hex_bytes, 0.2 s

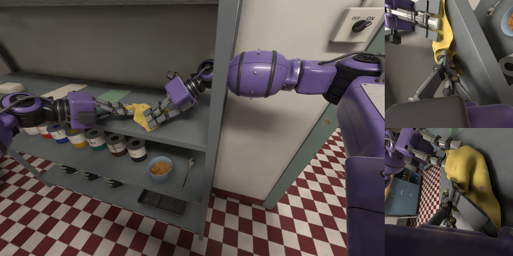R -145 286 411, -82 55 -18, 35 72 59, 0. L -238 281 456, 72 36 59, -28 93 -23, 0. Camera 1231, 0 62 78, 100 0 0

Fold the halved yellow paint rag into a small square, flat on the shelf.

7EF81D7CB800800800FFF7FF8337737FF8CF854FF7
